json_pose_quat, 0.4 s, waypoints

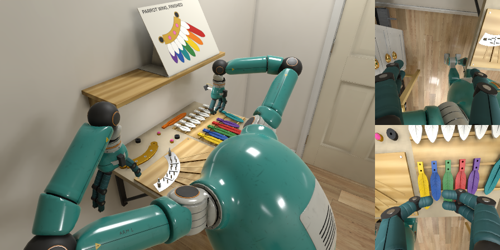R 370 -399 136, 2 2 -100, -4 -100 -2, 15, tips 0 -17 130, 12 16 130, -12 16 130. L 299 288 235, 0 0 -100, 0 -100 0, 126, tips 0 75 145, 12 -74 147, -12 -74 147. Base. Camera -172 605 774, 50 -69 -53, -82 -58 -2
{"right": {"position": [0.370, -0.399, 0.136], "rotation": [0.008, -1.000, 0.018, -0.010], "gripper": 0.015, "thumb": [0.000, -0.017, 0.130], "index": [0.012, 0.016, 0.130], "middle": [-0.012, 0.016, 0.130]}, "left": {"position": [0.299, 0.288, 0.235], "rotation": [0.001, 1.000, 0.001, 0.001], "gripper": 0.126, "thumb": [0.000, 0.075, 0.145], "index": [0.012, -0.074, 0.147], "middle": [-0.012, -0.074, 0.147]}, "base": [0.000, 0.000, 0.000]}

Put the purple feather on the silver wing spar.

{"right": {"position": [0.375, -0.520, 0.043], "rotation": [0.004, -1.000, 0.018, -0.016], "thumb": [0.000, -0.016, 0.130], "index": [0.012, 0.016, 0.131], "middle": [-0.012, 0.016, 0.131]}}
